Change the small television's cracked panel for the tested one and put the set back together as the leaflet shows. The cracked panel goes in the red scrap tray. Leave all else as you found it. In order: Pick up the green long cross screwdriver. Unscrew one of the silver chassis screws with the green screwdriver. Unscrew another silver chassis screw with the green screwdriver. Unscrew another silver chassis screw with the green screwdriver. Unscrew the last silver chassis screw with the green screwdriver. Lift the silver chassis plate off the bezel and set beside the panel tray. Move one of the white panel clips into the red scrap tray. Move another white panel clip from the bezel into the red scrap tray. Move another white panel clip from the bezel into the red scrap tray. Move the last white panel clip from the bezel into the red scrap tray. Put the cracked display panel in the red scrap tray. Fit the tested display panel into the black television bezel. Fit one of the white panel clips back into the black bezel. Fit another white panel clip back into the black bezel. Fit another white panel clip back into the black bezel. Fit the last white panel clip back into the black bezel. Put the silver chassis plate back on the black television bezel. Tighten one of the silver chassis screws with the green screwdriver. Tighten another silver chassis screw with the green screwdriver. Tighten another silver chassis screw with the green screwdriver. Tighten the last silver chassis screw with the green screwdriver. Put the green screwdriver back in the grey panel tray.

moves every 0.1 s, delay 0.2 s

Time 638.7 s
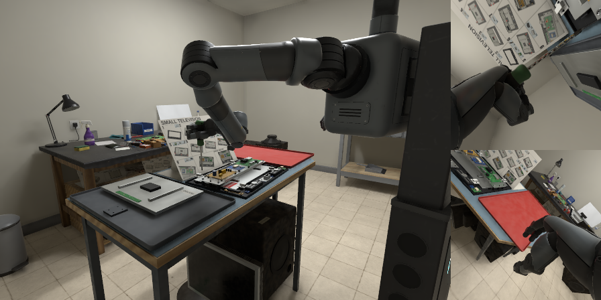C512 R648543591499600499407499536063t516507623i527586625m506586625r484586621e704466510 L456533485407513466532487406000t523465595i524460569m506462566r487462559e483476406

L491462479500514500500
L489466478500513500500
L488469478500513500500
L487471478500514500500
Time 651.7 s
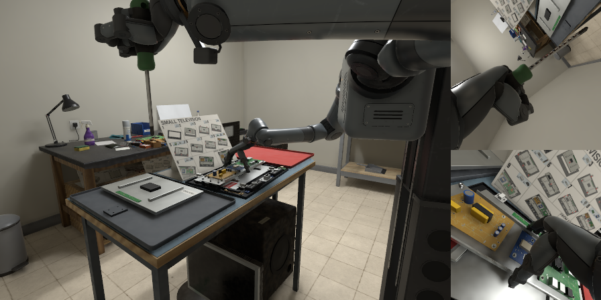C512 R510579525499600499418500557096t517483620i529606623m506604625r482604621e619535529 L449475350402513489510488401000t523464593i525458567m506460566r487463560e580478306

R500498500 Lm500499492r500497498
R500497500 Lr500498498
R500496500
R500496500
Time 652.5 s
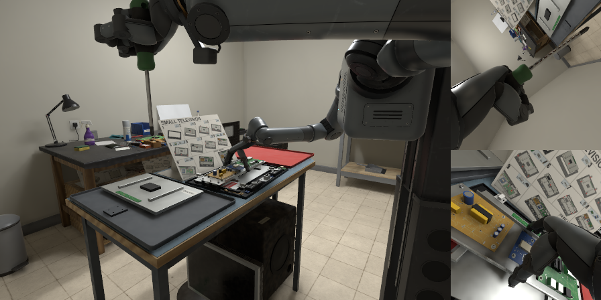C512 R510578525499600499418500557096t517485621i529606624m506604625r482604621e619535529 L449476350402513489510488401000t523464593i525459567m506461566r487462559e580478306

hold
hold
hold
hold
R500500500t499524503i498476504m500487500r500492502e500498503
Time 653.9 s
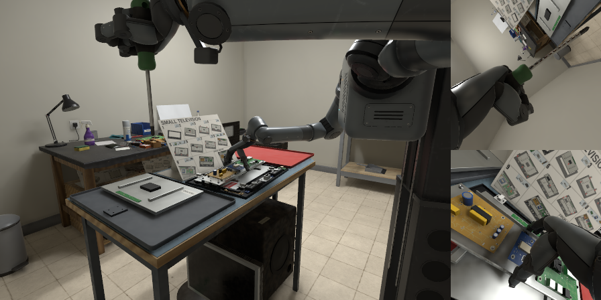C512 R509578525500600499418501557096t517484621i529603624m506603625r482602621e618534530 L449475350402513489510488401000t523464593i525459567m506461566r487462559e580479306

R501505500t503496498i501509496m500516496r499515495
Rt504496499i501507497m500516496r499515494
Rt504496499i501508496m500516494r499515493 Lm500497499r500501500
Rt500498500i501512494m500509497r499509496 Lm500495500r500502501
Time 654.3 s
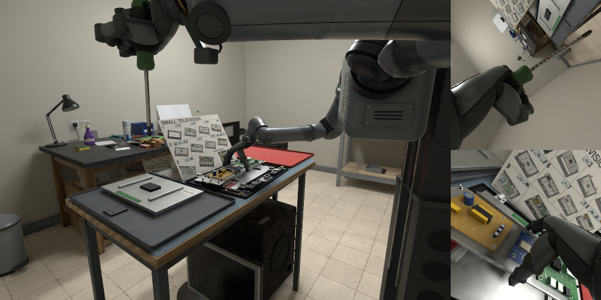C512 R510579525500600499418500557096t518484621i530610621m506615622r481614618e618534530 L449475350402513489510488401000t523464594i525459567m506462565r487461559e580479306

Rt498498499i501512494m500506499 Lr500503501
Rt495498498i501509494m500503500r500502500 Lm500495500r500503500
Rt496498499i500504497m500503500r500501500 Lm500497498r500502499
Rt499500500 Lm500498495r500500498
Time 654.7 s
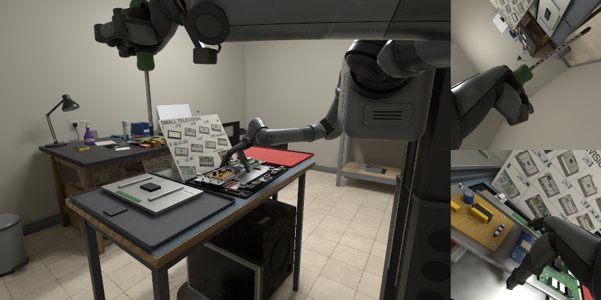C512 R510579525499600500418499557096t519480619i531622615m506627619r480625613e619534530 L449475350402513489510488401000t523464593i525458567m506459567r487464560e580479306

Rt501501501i500504498
hold
Rt501501501i500503498 Lm500503495r500496500
Lm500503494r500495501
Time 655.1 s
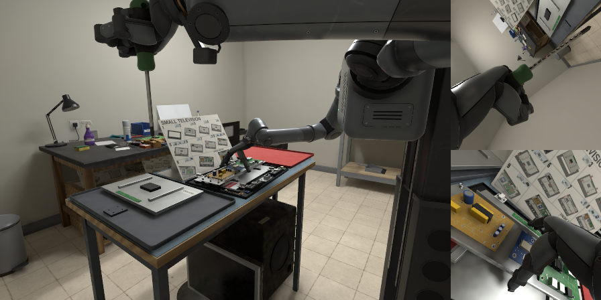C512 R510579525499600500418499557096t517479619i531624614m506630619r480626613e619534530 L449476350402513489510488401000t523464593i525458567m506458567r487464559e580479306

Rt499500500i500499501 Lr500495502
Rt500499500 Lm500501493r500495501
Rt500498499i500500499m500502499r500502499 Lm500499492r500497499
Rt500497498i500502499m500503498r500503498 Lr500499497
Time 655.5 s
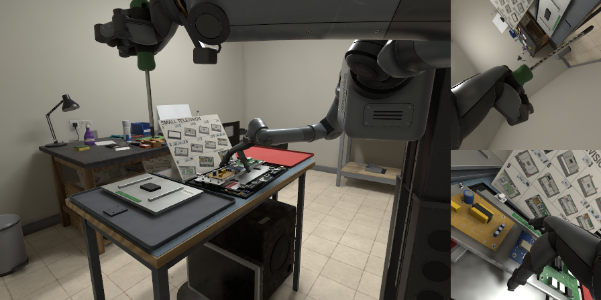C512 R510579525499600500418499557096t517480619i531625613m506630619r480626613e619534530 L449475350402513489510488401000t523464593i525459567m506461566r487461561e580479306

Rt500496497i500500499m500500498r500501498
Rt500492496i500502498m500499497r500500498
Rt500492495i500503495m500500495r500499497
Rt500489492i501506494m500499494r499505494 Li500499498m500497499r500503498
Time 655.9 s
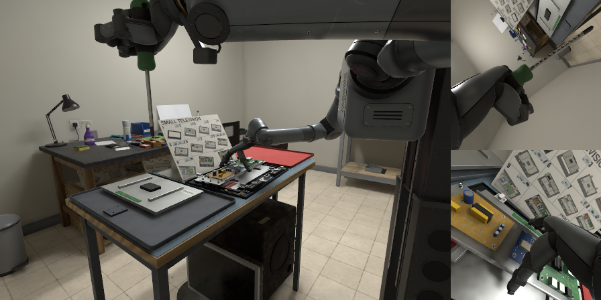C512 R510579525499600500418499557096t517476616i531625613m506631617r480627611e619534530 L449475350402513489510488401000t523464593i525459567m506461566r487461560e580479306

Rt500491492i501505494m500503492r500504495 Lm500496499r500505497
Rt500495495m500503494r500504495 Li500498498r500505497
Rm500502496 Lm500497498r500504495
Rt500499498i500500499 Lm500498496r500501496
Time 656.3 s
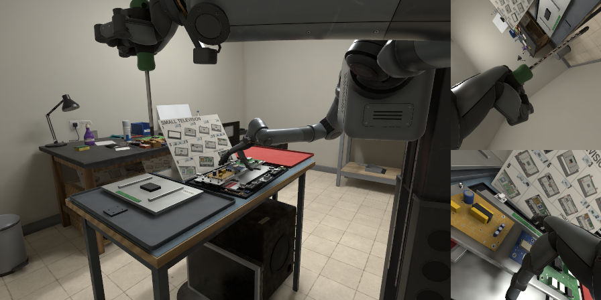C512 R510579525499600500418499557096t517465609i532630607m506631610r480630606e619534530 L449475350402513489510488401000t523464593i525458567m506459567r487464560e580479306

R501501500t500499498m500499500 Lm500499494r500497496
R502501499499500499500
R503502497498500498500
R503501497498500497500 Lm500501497r500496501
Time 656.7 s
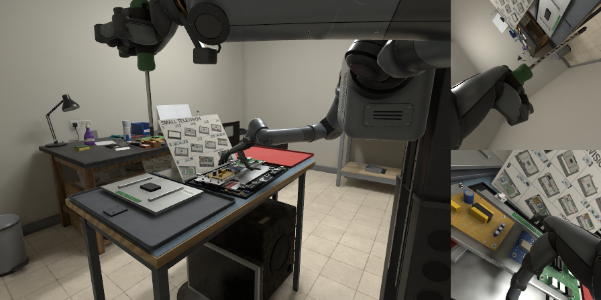C512 R510580525499600499418500557096t517463606i532630606m506632607r479631604e619534530 L449476350402513489510488401000t523464593i525458567m506459566r487465559e580479306

R503502498499500497500 Lm500502495r500494502
R504502498499500498500 Lm500502494r500494502
R504502498498500498500 Lm500501493
Lm500500492r500497499
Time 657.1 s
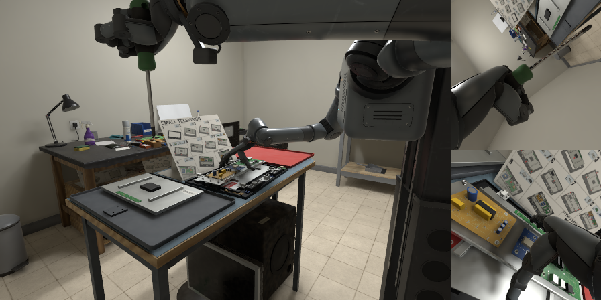C512 R511580523503600497418504557096t517464606i532630606m506631607r479631604e618534530 L449476350402513489510488401000t523464593i525458567m506460566r487462561e580479306

Lr500499496
hold
hold
Rt500504503i499495504m500495504r501495504
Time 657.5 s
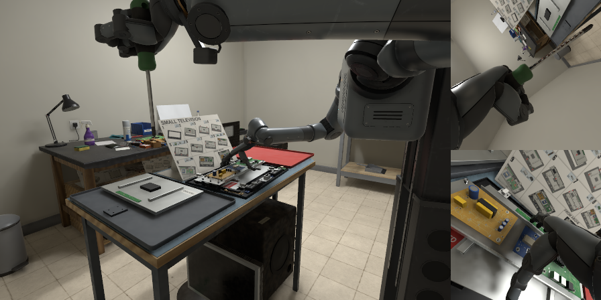C512 R512581523505600495418506557096t517464606i532630606m506631607r479631604e619534530 L449475350402513489510488401000t523464593i525458567m506460566r487461561e580479306

Rt500505504i499495505r501495505 Lm500498498r500502498
Rm500495504r501495505 Lr500503497
Rt500504505i500496504m500495504r501495504 Lm500497497r500503496
Rt500504505i499495504m500495504r501494504 Lr500502495
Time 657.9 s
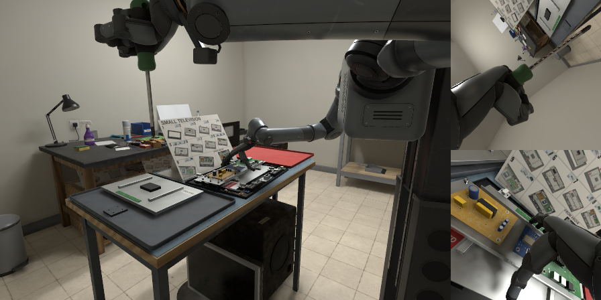C512 R512581523505600495418506557096t517467609i531626610m506627611r480627608e619534530 L449475350402513489510488401000t523464593i525458567m506460566r487462561e580479306

Rt500505505i499494505m500495504r501494504 Lm500498495r500500494
Rt500505503i499494504m500495504r501495504 Lr500498495
Rt500504502i500499501m500495504r500496503
Rm500495504r500495503
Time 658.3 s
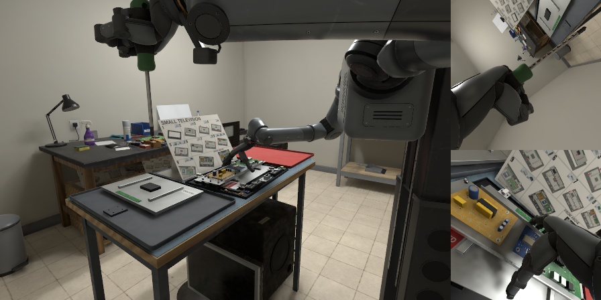C512 R512581523505600495418506557096t517472615i531621614m506622615r481621612e619534530 L449475350402513489510488401000t523464593i525458567m506460566r487464559e580479306

Ri500501499m500495503r500497502 Lm500500498r500498502
Rt500501500m500500499r500500499 Lm500500497r500497503
Rt500502500r500501499 Lm500501496r500496504
Rt500503501 Lm500501495r500497504
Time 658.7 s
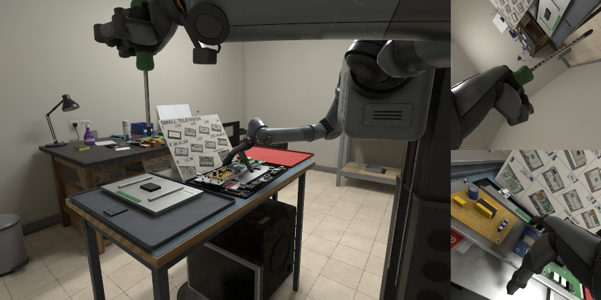C512 R512581523505600495418506557096t517476617i531621614m506617619r481617615e619534530 L449476350402513489510488401000t523464594i525457567m506459566r487463558e580479306

Rt500504501r500501500 Lr500498502
Rt500504502 Lm500500494r500501499
hold
Rt500502501
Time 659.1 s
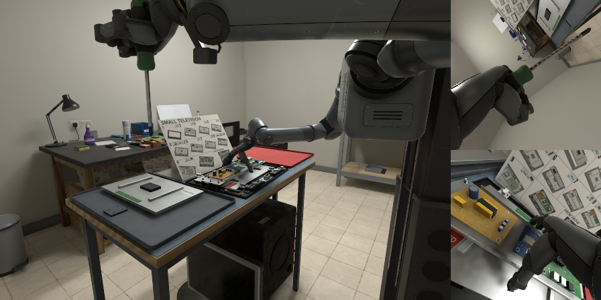C512 R512581523505600495418506557096t517479618i531621614m506619617r481619614e619534530 L449475350402513489510488401000t523464593i525457567m506460565r487460563e580479306

hold
Rt499500500
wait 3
Rt500501500i500496502m500499500r500499501
Rt500513504i499490505m500495502r500497501
Rt500498499i500498501m500497502r500496503
Rt500498500i500502499m500497503r501494503
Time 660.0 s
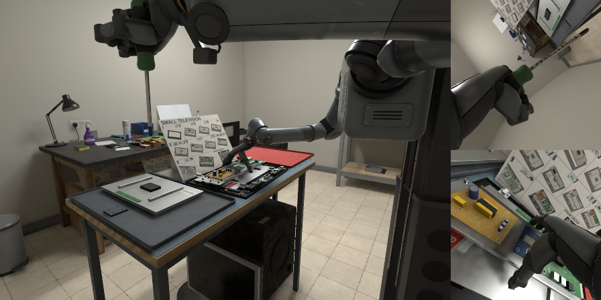C512 R512581523505600495418506557096t517482619i531620615m506618617r481619614e619534530 L449476350402513489510488401000t523464593i525458567m506461565r487461561e580479306

Rt500497500m500503499r500501500 Li500499498m500497500r500501498
Rt500500501r500501499 Lm500495501r500502497
Rt500497498 Lm500494502r500503496
Rt500499499 Lr500502495
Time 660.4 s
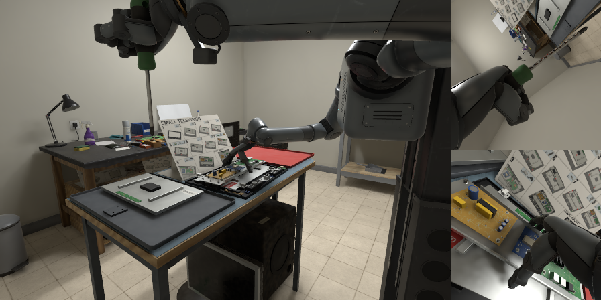C512 R512581523505600495418506557096t517483620i531620615m506617619r481617616e619534530 L449476350402513489510488401000t523464593i525457567m506461565r487462560e580479306

Rt500504502 Lm500497498
Lm500500495r500499497
Rt501500500
Rt500497498 Lm500503496r500497501
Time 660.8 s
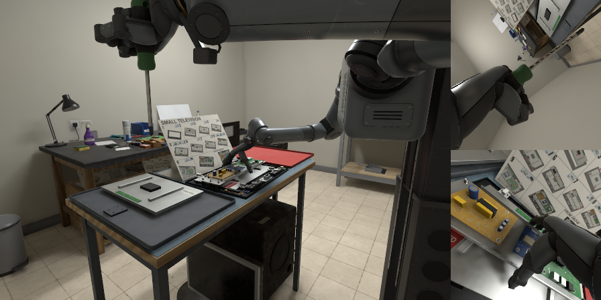C512 R512581523505600495418506557096t517483620i531620614m506619618r481618615e619534530 L449476350402513489510488401000t523464593i525457566m506457567r487464558e580479306

Rt500501500 Lm500504495r500495502
Rt500497498 Lm500504495r500494503
Rt500497498 Lm500503494r500495502
Lm500501493
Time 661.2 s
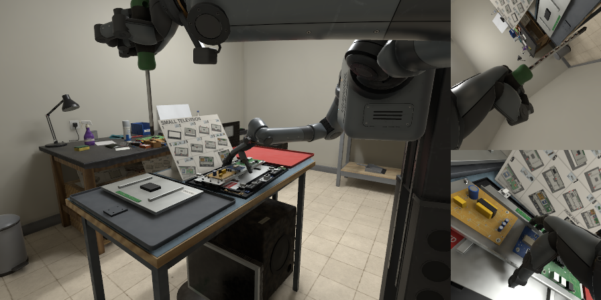C512 R512581523505600495418506557096t517484620i531620614m506619618r481618615e619534530 L449476350402513489510488401000t523464593i525457566m506460566r487462560e580479306

Rt500499500 Lm500499493r500502498
Rt500503502
Rt500502501
Rt500499499 Lm500497499r500504497
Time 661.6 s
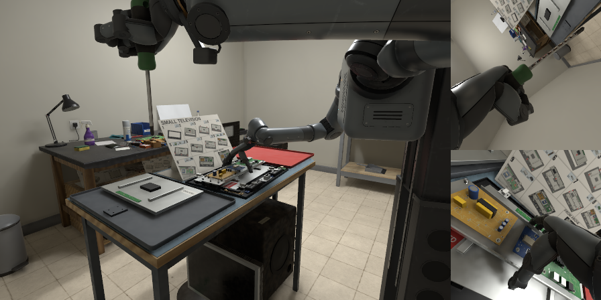C512 R512581523505600495418506557096t517481618i531620614m506619618r481618615e619534530 L449475350402513489510488401000t523464593i525457566m506462565r487459561e580479306

Lm500496499r500505496
Rt500498499 Lm500495500r500506497
Rt500501501 Lr500504496
Lm500497497r500502496
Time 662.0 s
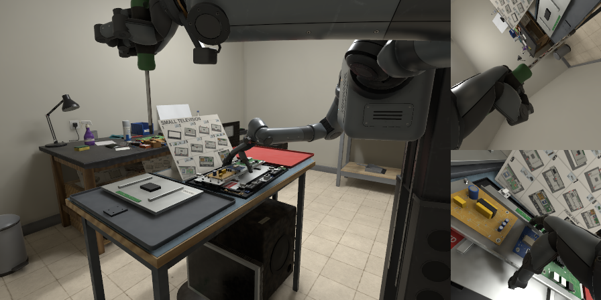C512 R512581523505600495418506557096t517481618i531620614m506619618r481618615e619534530 L449475350402513489510488401000t523464593i525457566m506460566r487463560e580479306

Rt500501500 Lm500499495r500498496
Rt500499499
hold
Rt500500501 Lm500504496r500495501
